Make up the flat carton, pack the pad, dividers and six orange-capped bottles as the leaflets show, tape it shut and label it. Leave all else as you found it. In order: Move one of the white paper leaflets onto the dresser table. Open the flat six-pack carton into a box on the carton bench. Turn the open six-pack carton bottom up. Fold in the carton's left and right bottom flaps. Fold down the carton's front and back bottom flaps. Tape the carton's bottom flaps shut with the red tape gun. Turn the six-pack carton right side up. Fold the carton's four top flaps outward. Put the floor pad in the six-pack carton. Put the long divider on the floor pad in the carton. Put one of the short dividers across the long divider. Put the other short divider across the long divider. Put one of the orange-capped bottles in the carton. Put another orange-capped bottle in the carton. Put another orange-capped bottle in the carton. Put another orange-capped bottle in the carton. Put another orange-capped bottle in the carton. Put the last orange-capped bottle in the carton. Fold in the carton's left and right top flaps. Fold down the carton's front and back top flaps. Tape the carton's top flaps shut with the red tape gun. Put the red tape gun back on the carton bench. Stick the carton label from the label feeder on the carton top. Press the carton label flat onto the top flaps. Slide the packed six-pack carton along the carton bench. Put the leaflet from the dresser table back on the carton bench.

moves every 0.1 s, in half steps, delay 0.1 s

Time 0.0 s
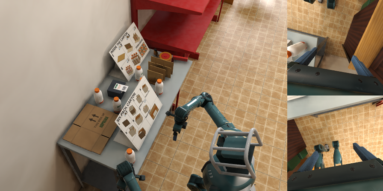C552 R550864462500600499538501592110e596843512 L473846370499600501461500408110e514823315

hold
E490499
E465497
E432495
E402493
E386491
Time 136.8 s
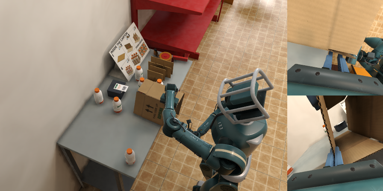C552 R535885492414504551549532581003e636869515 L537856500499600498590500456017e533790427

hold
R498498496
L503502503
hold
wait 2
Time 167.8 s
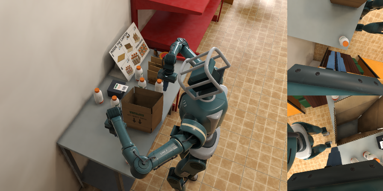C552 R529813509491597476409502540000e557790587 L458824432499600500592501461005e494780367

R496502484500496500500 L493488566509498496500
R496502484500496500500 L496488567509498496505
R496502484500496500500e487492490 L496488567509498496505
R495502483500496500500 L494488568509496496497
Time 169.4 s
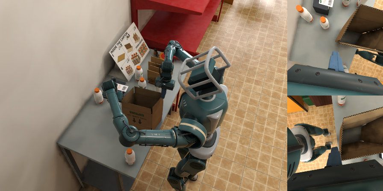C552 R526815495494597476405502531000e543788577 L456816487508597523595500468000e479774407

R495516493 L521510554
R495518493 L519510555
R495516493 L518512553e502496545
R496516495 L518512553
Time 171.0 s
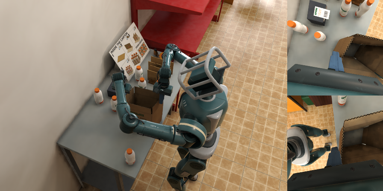C552 R523824492494597476405502531000e541793575 L465826509508597523595500468000e478776423

R485500506 L514498496
R485498506 L516498496
R486500504 L516500496
R486502504 L514500496
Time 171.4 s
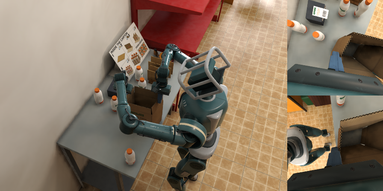C552 R520824493494597476405502531000e541793576 L468825508507597523595501468000e478776422

R486502504 L514502496
R484502504 L516504496
R483504505 L517504493
R483506505 L518506492
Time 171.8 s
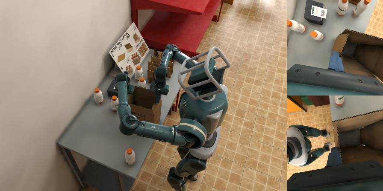C552 R518824494495597476405502531000e541794576 L470826507507597524595501468000e478776421

R483508505 L519508494
R483510505 L518510497
R483510505 L517510495
R485510506 L516510496
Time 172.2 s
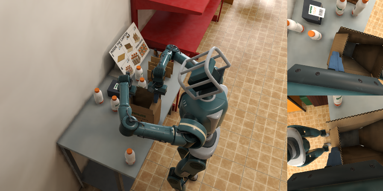C552 R514826495494597476405502530000e541795576 L473827506507597524595501468000e478776419

R489508505 L512508497
hold
hold
hold
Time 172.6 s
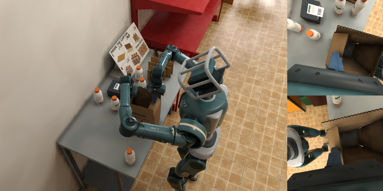C552 R513827495494597476405502531000e541796576 L474828506507597524595501468000e478776418

hold
R496502502 L504504498
R493506503 L507506497
R491510504 L511510495
R491510504 L511512495
R491510504 L511512495
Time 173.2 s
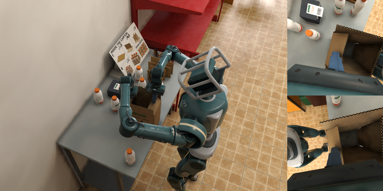C552 R512828496494597476405502530000e542796576 L475829505507597524595501468000e478776417

R491512504 L510512498
R491512504 L510514498
R493512503 L510514498499500498500
R493512503 L510516498
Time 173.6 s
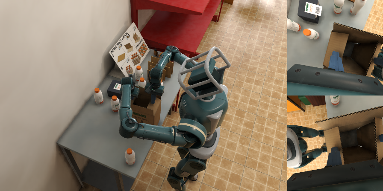C552 R511830496494597476405502530000e542798576 L477831505507597524595501468000e477777417

R493512503 L508514499
R494514500 L506514500
R494514500 L506514500e502498499
R494514500 L506516498
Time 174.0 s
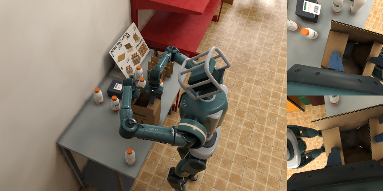C552 R510832497494597476405502531000e542799576 L478833504507597524595501468000e477777417

R496514500 L504516498
R497512499 L504516498
R498510501
hold
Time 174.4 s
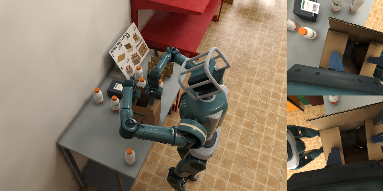C552 R509834497494597476405502531000e542800576 L479835504507597524595500468000e477778416

hold
hold
hold
R500502500
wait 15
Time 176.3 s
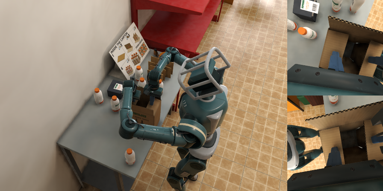C552 R509834497494597476405502531000e542800576 L479835504508597524595500468000e477778416

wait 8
R504492498 L496494502
R507482497 L493482503
R511478495e498480501 L489476505
R515478494 L487478505
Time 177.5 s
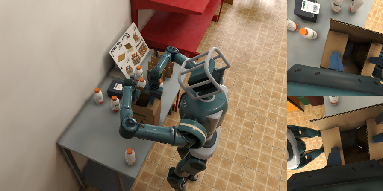C552 R510832497494597476405501531000e542799576 L478833504508597523595500468000e477777417

R517476493 L483478505
R517474495 L481476506
R513470499 L486478504
R506466504 L494478500
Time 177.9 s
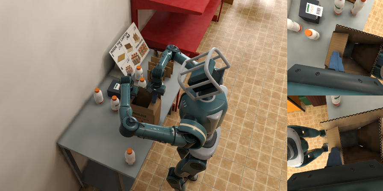C552 R513826496494597476405502531000e542795576 L475828505508597523595500468000e478776418

R501460508 L497478499
R501460513498500501514 L498478496
R502474525496500502508 L498478496
R500490537494500502513 L498478496500500500516
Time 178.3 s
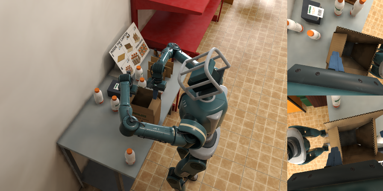C552 R514818499493597475405501531007e544792578 L474823505508597523595500468000e479774418

R497498545492500501500 L502482495
R495500545492500501509 L507486491500500500529
R497500545493500503500 L509490490
R499500544493500503506 L511490489500500500524
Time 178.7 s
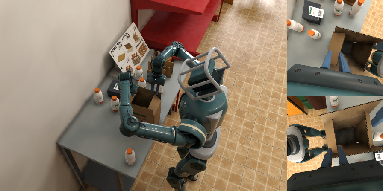C552 R513818508492595469405501531019e552795585 L475819503508597524595500468031e479772416

R500500546491500504500 L518494490496500502500
R498500546491500504506 L524500494491500504519
R497500545493500503500 L527504497488500503500
R497498545492500501506e543504521 L524504496488500503517e504480516
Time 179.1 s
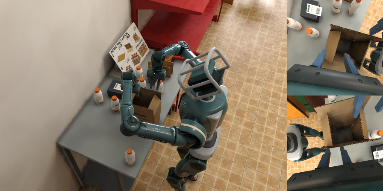C552 R513818518489592463405501530031e562799591 L480819502506598519595500468059e480770417

R497496545492500501500 L526504494488500503500
R496496547493500503507 L526502495489500505517
R497498549493500503500 L527502497489500505500
R496498547491502504511 L527502497488500503517
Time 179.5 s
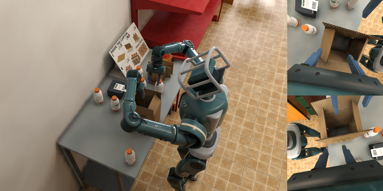C552 R512817528488590458405501530044e571800594 L485819501503599511595501468085e481766420

R489504541488502503500 L527502497488500503500
R478510535486500504513 L527502497489500505517
R475514532484500504500 L528502495489500505500
R476514532487500505500 L528502495490500502500
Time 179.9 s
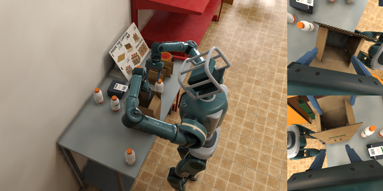C552 R508819536485585449405502531066e577804596 L491820500500600502595501468110e483764425

R487508521491500504500 L518500497494500500500
R495504509
hold
L500500500500500500500
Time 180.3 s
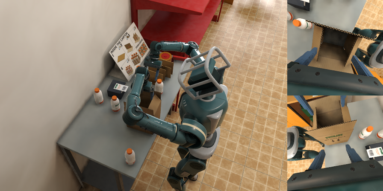C552 R506820539484582445405501530066e579805596 L493820500500600499595500468110e483763426

hold
hold
L500510500504500498500
L500522500510500498500
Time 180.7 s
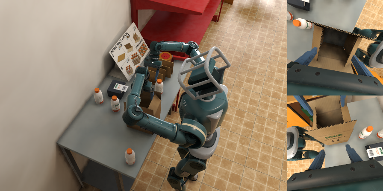C552 R507820539484582446405501530066e579805596 L494820500500600500595500468110e483763426

L499528498512500497500
L499524498512500497500
L499516498
hold
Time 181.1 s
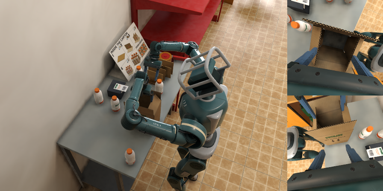C552 R506820539484582446405501530066e579805596 L493825500502600507595501468110e481766422

hold
hold
L500502500
L500506500
L501510502
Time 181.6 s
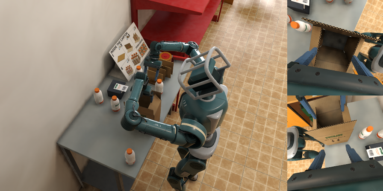C552 R507820539484582446405501530066e578805596 L493826500502600508595501468110e481767422

L503512501
L501514502499500498491
L498516501
L498514501502500499488
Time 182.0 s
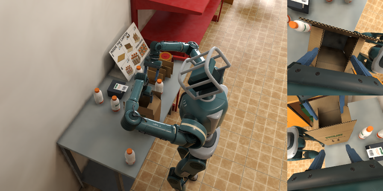C552 R507820539484582446405501530066e579805596 L493828500502600507595500468100e481768422

L500514500
L500512500500500500493
L499514498
L500514500
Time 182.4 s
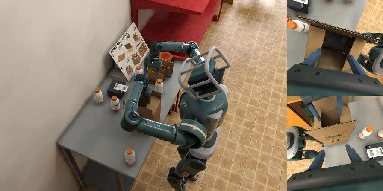C552 R507820539484582446405501530066e579805596 L493830500502600508595500468085e480769422

L498516501500500500495
L498518501
L498516501
L498516501
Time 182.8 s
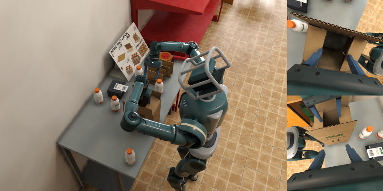C552 R507820539484582446405501530066e579805596 L494833500502600508595500469080e480770422

L497516499
L497518499
L496518500500500500497e501500502
L496518502
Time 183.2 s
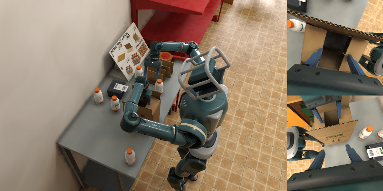C552 R507820539484582446405501530066e579805596 L494835500502600508595500468079e480771422

L498518501
L498518501
L498522501
L498522501
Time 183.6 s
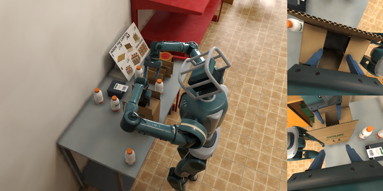C552 R507820539484582446405501530066e578805596 L493838500502600508595500468075e479772423

L500518500500500500505
L500516500
L498516501
L498516501500500500505
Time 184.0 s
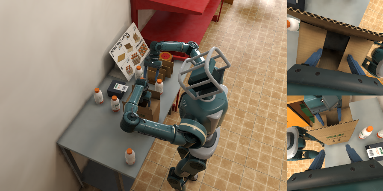C552 R507820539484582446405501530066e578805596 L493840500503600507595500468080e479773423

L498518501
L500518500
L501518502501500502506
L501518502
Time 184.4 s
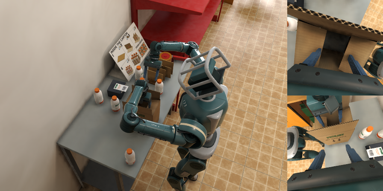C552 R507820539484582446405501530066e578805596 L493843500502600508595501468090e479774423

L501516502500500500507
L500518500
L501516502500500500506
L500516500
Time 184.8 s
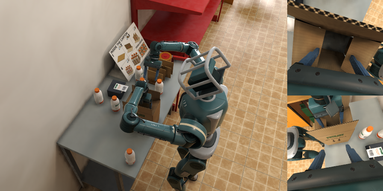C552 R507820539484582446405501530066e578805596 L493845500502600507595501468100e478775424

L500512500500500500505
L500514500
L500510500
hold
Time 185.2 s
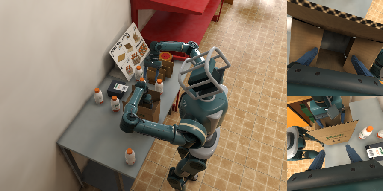C552 R507820539484582446405501530066e578805596 L493847500502600507595501468107e478776424

hold
hold
L500498500500500500490
L500490500500500500490
L499482498500500500480
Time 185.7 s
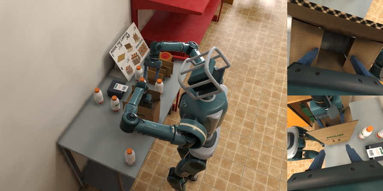C552 R507820539484582446405501530066e578805596 L493846500502600507595501468096e478775424

L499476498500500500481
L500470500
L500470500499500498491
L500466500
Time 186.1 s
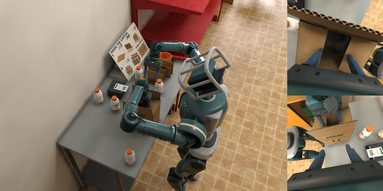C552 R507820539484582446405501530066e578805596 L493840500502600507595500468077e479773423

L500464500502500499508
L498466501
L498466501500500500504
L501458502
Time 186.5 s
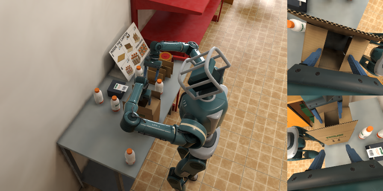C552 R507820539484582446405501530066e578805596 L493833500502600508595500469089e480770422

R500500500 L501446502500500500482
L502440504
L499444498502500499487e512472493
L491462480512500497500
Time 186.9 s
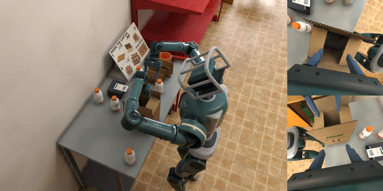C552 R507820539484582446405501530066e578805596 L493821500502600508595500468070e482765421

L481482456523500493500
L480492441528500490500
L478490438530500489496
L480490441530500489500
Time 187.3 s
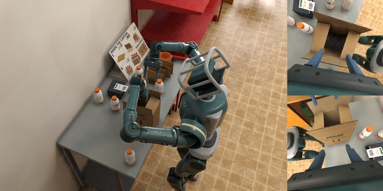C552 R506820539484582446405501530066e578805596 L489818489508596527595501469066e481770400

L481492445530500489500
L484504446527500491500
L485516450523500493500
L484520452520502491500
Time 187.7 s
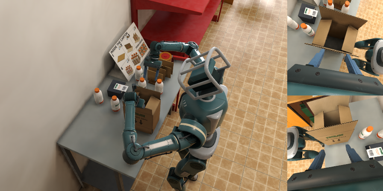C552 R506820539484582446405501530066e578805596 L486818478514588546595501469066e486781379

L486518456520502491500
L493512473513500495500
hold
hold
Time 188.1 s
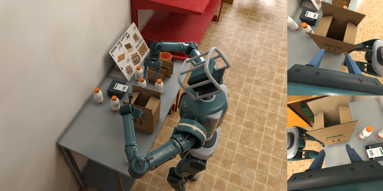C552 R507820539484582446405501530066e578805596 L484821472517582554595501469066e490787370

hold
R493506479500502500500 L499506509
R486510461 L501512519500502500500
R482514451501502502500 L504516524500504500500e487494521
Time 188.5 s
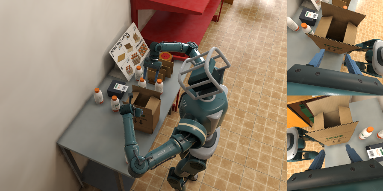C552 R505821535483582446405501531066e576806595 L484822474518582554595500468066e489787372

R482514453501504502500 L502514525500504500500
R485514450 L504514524
R486512452500502500500 L503514523500502500500
R491506469 L502510514
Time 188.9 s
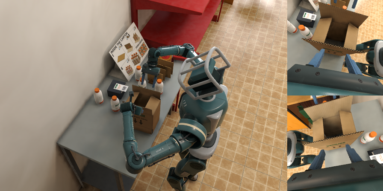C552 R502824524482582446406501533066e569807593 L485825479519582553594500466066e486786376

hold
R500500500
hold
hold
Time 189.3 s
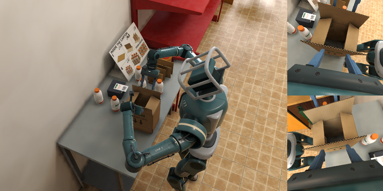C552 R501824523482582446406501533066e568808592 L485826480519582553594500466066e486786377

R498500496 L502500504
R497500493e498494501 L504498509
R496500491 L505498511
R496498491 L503498512
R497498488 L503500512
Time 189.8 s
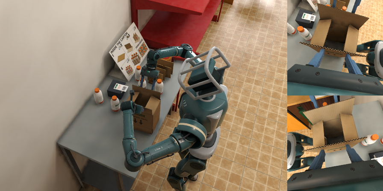C552 R501824522482582446406501533066e567807592 L485825481519582553594500466066e485786378

R498500490 L505500513
R498502490 L505500513
R495502489 L505500513
R495502487 L505500513
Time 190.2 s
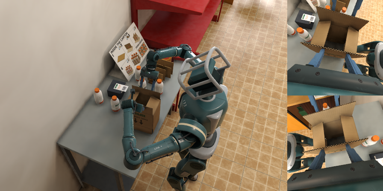C552 R500824520482583447406501533066e565807591 L486825484519583553594500466066e484785381

R495502487 L505502513
R496502484498500501500 L506502515
R500500500500500500500 L500500500500500500500
R500500500498500501500
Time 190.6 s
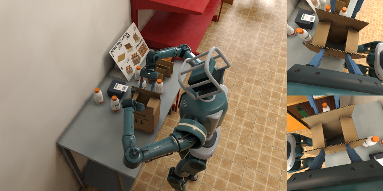C552 R500824519482583447406500534066e564807591 L487825484519583552594500466066e484785381

L501502502502500499500
hold
L501500502
hold
